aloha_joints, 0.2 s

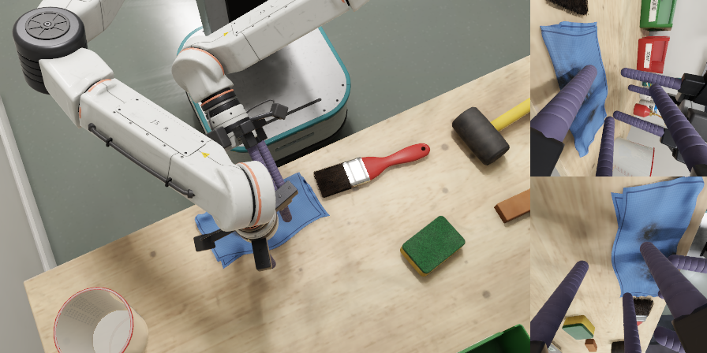R joints 115 40 70 73 79 109 39, 707 -269 959, -1 10 -100, -70 -71 -6, 81. L joints 111 -13 75 87 -99 -107 64, 639 -240 972, 91 4 -41, 39 21 90, 82. Torso joints 603. Camera 981 -335 1958, -35 10 -93, 42 91 -5
[1.941, -0.225, 1.303, 1.513, -1.724, -1.863, 1.114, 0.71, 2.010, 0.698, 1.214, 1.268, 1.376, 1.903, 0.683, 0.70, 0.603]

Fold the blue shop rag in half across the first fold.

[1.933, -0.273, 1.281, 1.475, -1.730, -1.856, 0.961, 0.71, 2.018, 0.639, 1.176, 1.267, 1.345, 1.897, 0.454, 0.70, 0.603]
